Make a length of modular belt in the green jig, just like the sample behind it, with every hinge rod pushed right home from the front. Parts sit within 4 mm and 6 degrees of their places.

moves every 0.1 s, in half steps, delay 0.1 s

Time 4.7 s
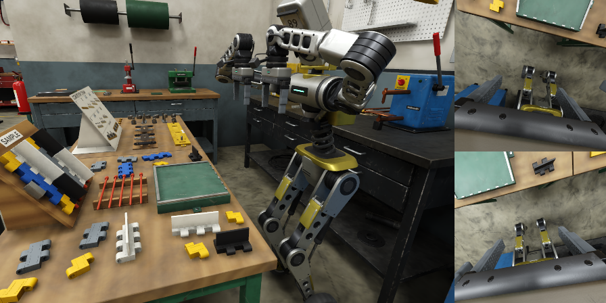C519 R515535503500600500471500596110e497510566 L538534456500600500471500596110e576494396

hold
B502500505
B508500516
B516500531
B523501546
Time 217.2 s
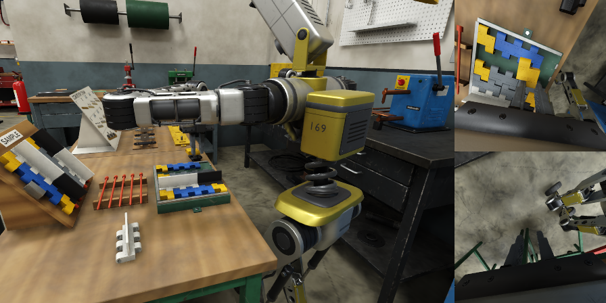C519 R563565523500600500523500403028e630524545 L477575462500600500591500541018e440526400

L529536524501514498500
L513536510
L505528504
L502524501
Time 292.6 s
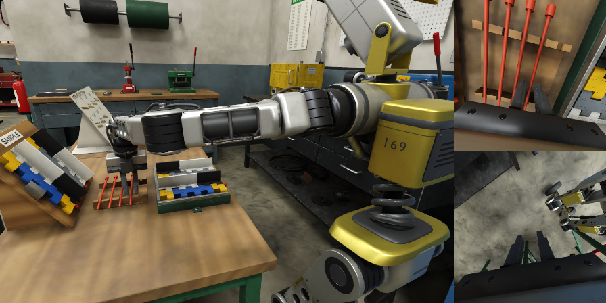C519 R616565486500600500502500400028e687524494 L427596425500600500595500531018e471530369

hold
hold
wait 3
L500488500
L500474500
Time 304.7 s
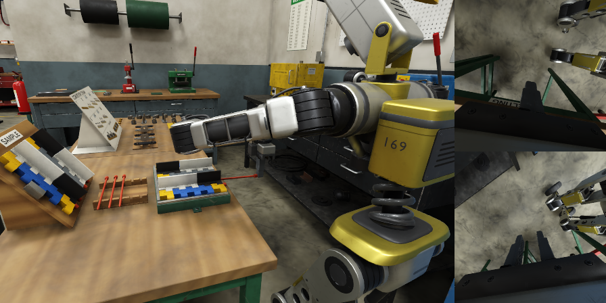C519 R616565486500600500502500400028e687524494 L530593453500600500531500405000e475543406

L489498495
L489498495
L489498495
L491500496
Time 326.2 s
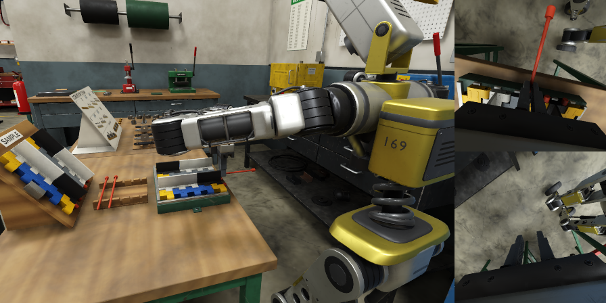C519 R616565486500600500502500400028e687524494 L497592453501600500531500405004e471536385

hold
L500500500500500500518
hold
hold
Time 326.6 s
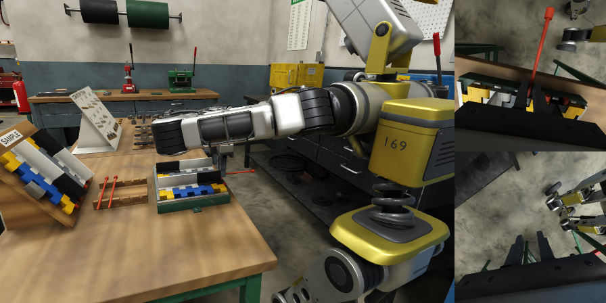C519 R616565486500600500502500400028e687524494 L497592453501600500531500405022e471536385

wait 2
L507500503
L517502506
L532502512e502502525
L547504517
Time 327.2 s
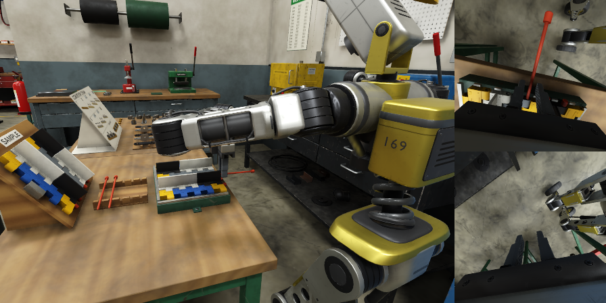C519 R616565486500600500502500400028e687524494 L499592453501600500531500405022e471537387

L563504522
L575506523
L578506527
L576506526
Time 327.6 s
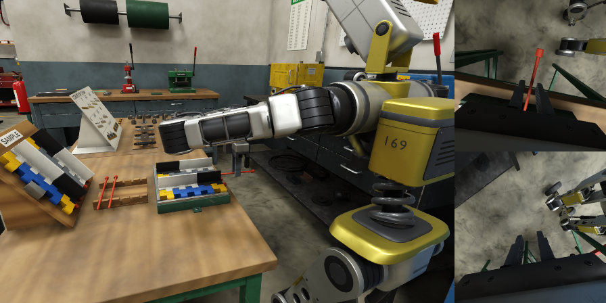C519 R616565486500600500502500400028e687523494 L512593458500600500531500405022e473540397

L567502522
L558498517
L542500510
L527502508
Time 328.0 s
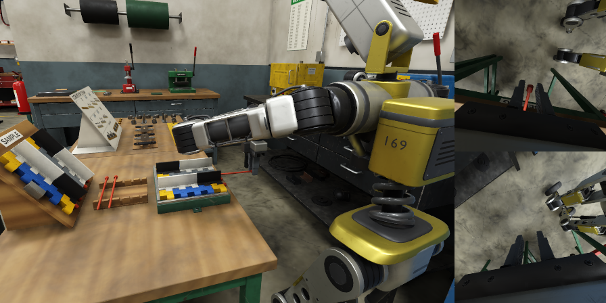C519 R616565486500600500502500400028e687523494 L527594463500600500531500405022e478545410

L515502505e504498515
hold
hold
hold
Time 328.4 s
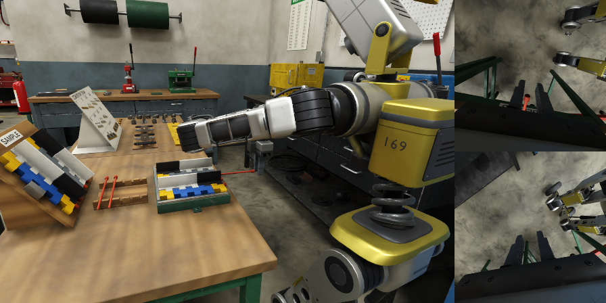C519 R616565486500600500502500400028e687524494 L531594464500600500531500405022e479545414

L500500500500500500477
hold
hold
hold
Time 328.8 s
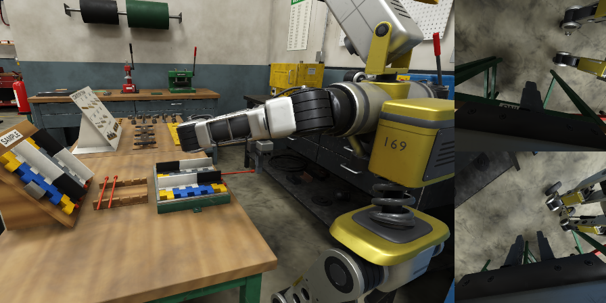C519 R616565486500600500502500400028e687524494 L531594464500600500531500405000e479545414

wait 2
L498500499
L494500499
L490500498
L488500497
L488500497
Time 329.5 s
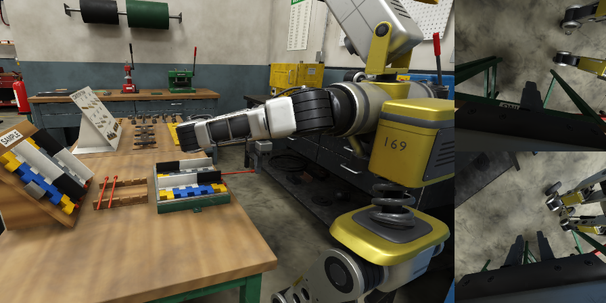C519 R616565486500600500502500400028e687524494 L530594463500600500531500405000e478545413

L488500497
L488498497
L489498495
L489498495
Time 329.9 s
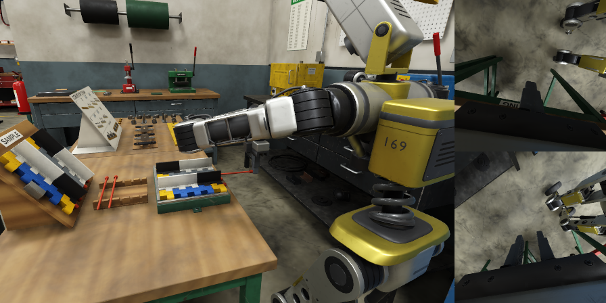C519 R616565486500600500502500400028e687524494 L527594463501600500531500405000e477544411

L489500495
L489500495
L488498497
L490498498
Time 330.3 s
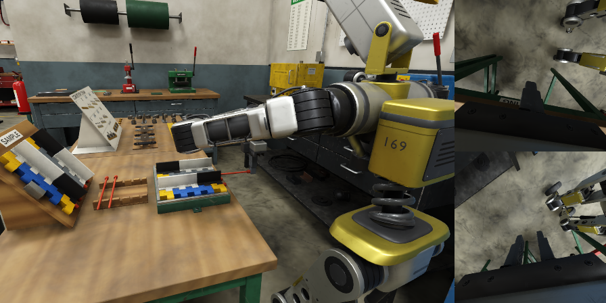C519 R616565486500600500502500400028e687524494 L525594462500600500531500405000e476543408

L490498498
L489500495
L489500495
L488500497
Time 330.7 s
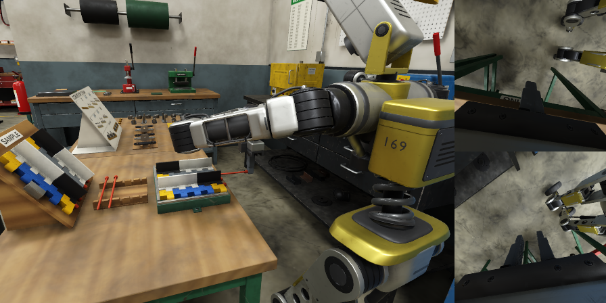C519 R616565486500600500502500400028e687524494 L523593461500600500531500405000e475543406

L488500497
L488500497
L488500497
L488500497
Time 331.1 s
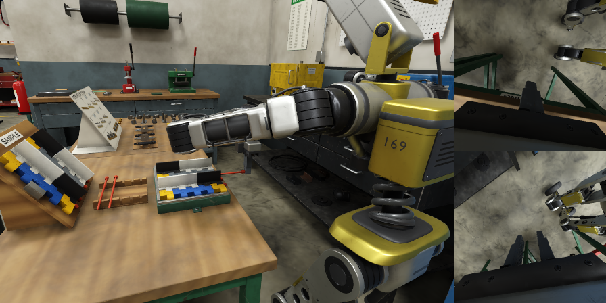C519 R616565486500600500502500400028e687524494 L520593460500600500531500405000e475542404

L490500498
L491498496
L489498495
L490500498
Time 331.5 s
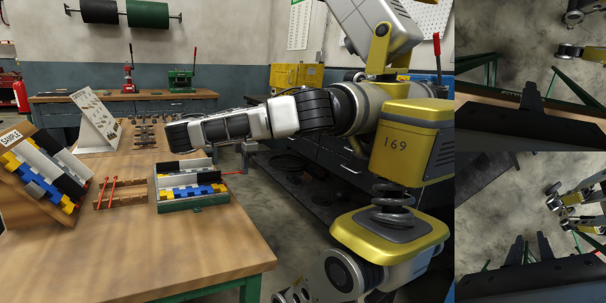C519 R616565486500600500502500400028e687524494 L518593459500600500531500405000e474541402

L490500498
L490500498
L489500495
L489500495
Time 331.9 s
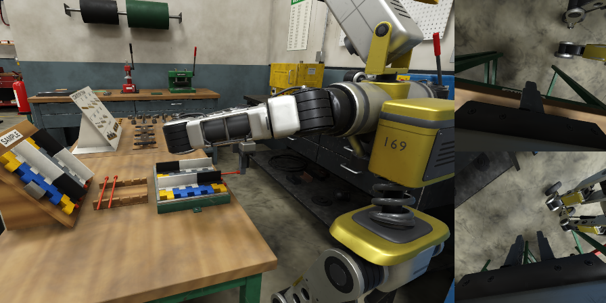C519 R616565486500600500502500400028e687524494 L515593459500600500531500405000e473541400

L488500497
L488500497
L489500495
L489500495
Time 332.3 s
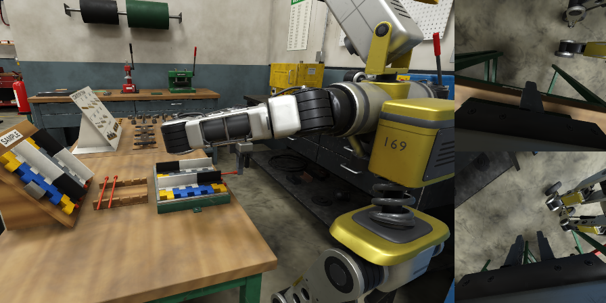C519 R616565486500600500502500400028e687524494 L513593458500600500531500405000e473540398

L491500496
L491500496
L491500496
L488500497
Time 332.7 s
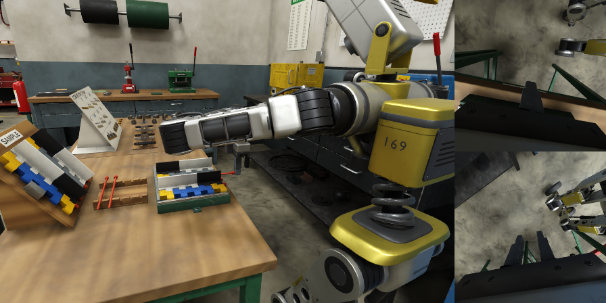C519 R616565486500600500502500400028e687524494 L511593457500600500531500405000e472540396

L488500497
L491500496
L491500496
L491500496
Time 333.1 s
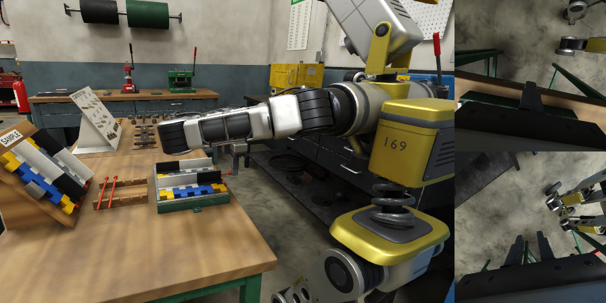C519 R616565486500600500502500400028e687524494 L508593456501600500531500405000e472539393

L490500498
L490500498
L488500497
L489500495
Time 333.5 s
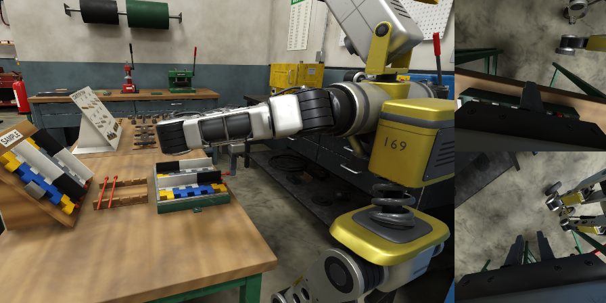C519 R616565486500600500502500400028e687524494 L506593455500600500531500405000e471539392

L491500496
L490500498
L488500497
L488502497
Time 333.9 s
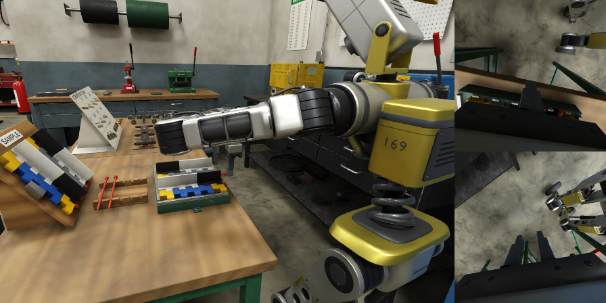C519 R616565486500600500502500400028e687524494 L504593455500600500531500405000e471538390

L488500497
L491500496
L491500496
L490500498
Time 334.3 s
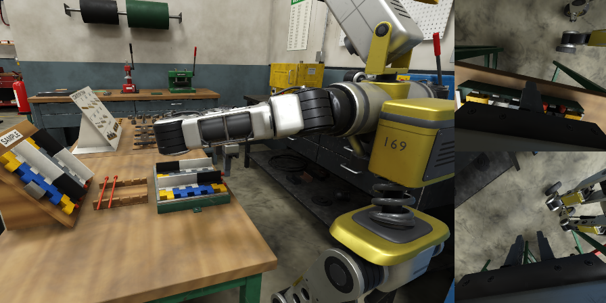C519 R616565486500600500502500400028e687524494 L501593454500600500531500405000e471537388

L490498498
L488500497
L488500497
L488500497
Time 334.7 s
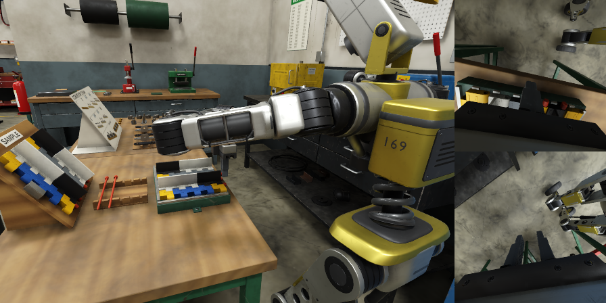C519 R616565486500600500502500400028e687524494 L499593453500600500531500405000e471537386

L490500498
hold
hold
hold
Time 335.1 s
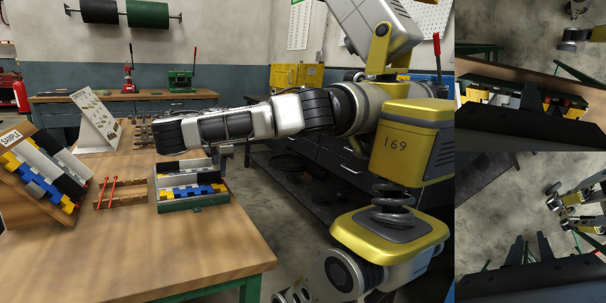C519 R616565486500600500502500400028e687524494 L497593453501600500531500405000e471536385

L498500499
hold
L496500498
hold
L494500499
hold
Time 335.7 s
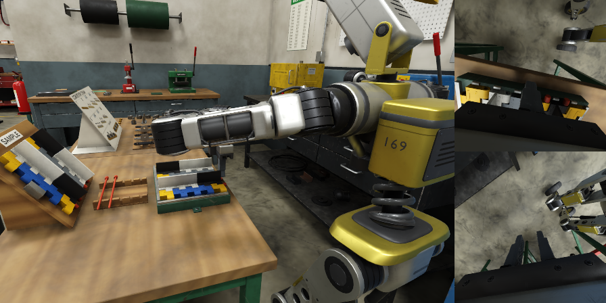C519 R616565486500600500502500400028e687524494 L497593453501600500531500405000e471536385

L492500499
hold
L490502498
L488500497
hold
L486500496
L498502499499500502500
hold
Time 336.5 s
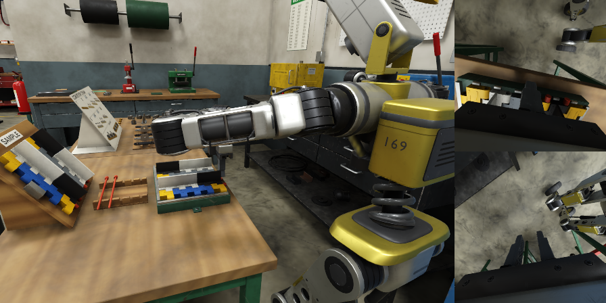C519 R616565486500600500502500400028e687524494 L497593453502600500531500405000e471536385

L498500499
hold
hold
hold
L504490502501500503500
